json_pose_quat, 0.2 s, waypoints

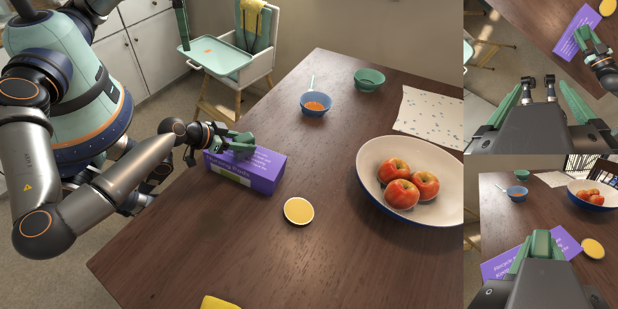R 538 -236 132, 79 24 -56, 29 -96 0, 35. L 407 -53 358, 0 0 -100, 0 -100 0, 80. Camera 457 -694 641, 5 64 -77, 99 -13 -5
{"right": {"position": [0.538, -0.236, 0.132], "rotation": [0.069, -0.873, -0.130, -0.465], "gripper": 0.035}, "left": {"position": [0.407, -0.053, 0.358], "rotation": [0.000, 1.000, 0.001, 0.000], "gripper": 0.080}}

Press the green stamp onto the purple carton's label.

{"right": {"position": [0.538, -0.236, 0.131], "rotation": [0.069, -0.873, -0.130, -0.464], "gripper": 0.075}, "left": {"position": [0.408, -0.053, 0.358]}}
